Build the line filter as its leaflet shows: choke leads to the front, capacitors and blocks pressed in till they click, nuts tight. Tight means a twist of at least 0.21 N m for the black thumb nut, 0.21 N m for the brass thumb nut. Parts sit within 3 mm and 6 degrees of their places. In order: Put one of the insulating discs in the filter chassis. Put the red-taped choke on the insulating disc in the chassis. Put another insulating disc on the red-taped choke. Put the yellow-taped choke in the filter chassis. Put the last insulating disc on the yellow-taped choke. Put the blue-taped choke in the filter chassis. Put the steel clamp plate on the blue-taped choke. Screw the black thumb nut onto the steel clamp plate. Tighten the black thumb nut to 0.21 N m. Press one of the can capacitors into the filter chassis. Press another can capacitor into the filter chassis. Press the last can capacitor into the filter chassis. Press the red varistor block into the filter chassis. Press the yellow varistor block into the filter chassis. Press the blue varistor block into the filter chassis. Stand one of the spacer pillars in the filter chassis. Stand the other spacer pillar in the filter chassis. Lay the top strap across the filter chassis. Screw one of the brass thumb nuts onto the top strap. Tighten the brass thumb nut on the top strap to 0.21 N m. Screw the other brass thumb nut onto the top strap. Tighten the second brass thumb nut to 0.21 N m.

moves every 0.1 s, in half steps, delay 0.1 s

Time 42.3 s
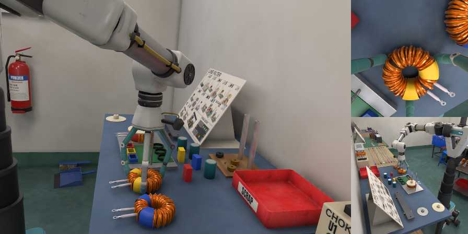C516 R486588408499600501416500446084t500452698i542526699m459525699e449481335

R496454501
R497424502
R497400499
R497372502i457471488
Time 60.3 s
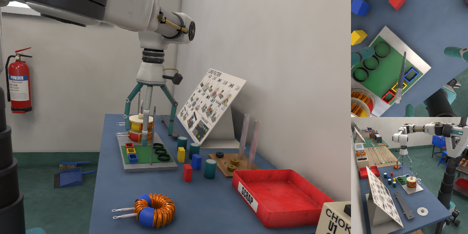C516 R485565429499600501412500452136t500426699i564537700m434538700e460483347

R522508356500492500500
R523510358500492500500
R526510358
R524512356499494498500
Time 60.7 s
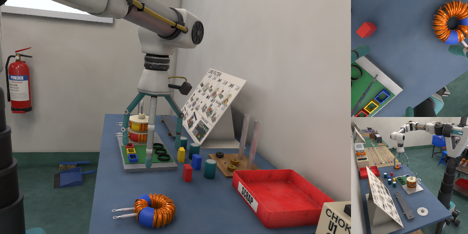C516 R489567405499600501414500448145t500421699i568540700m431540699e445477332

R522520363499492498500
R518534375499488498500e443480467
R514546405500488500500
R511554439
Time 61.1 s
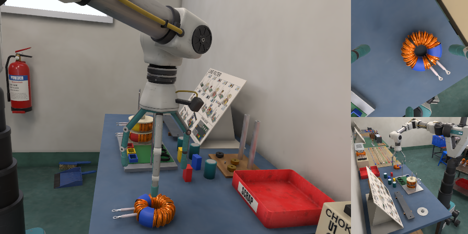C516 R493571383500600501417500444145t500421699i568540700m431540699e433471324

R506546467
R501528487499498498500
hold
hold
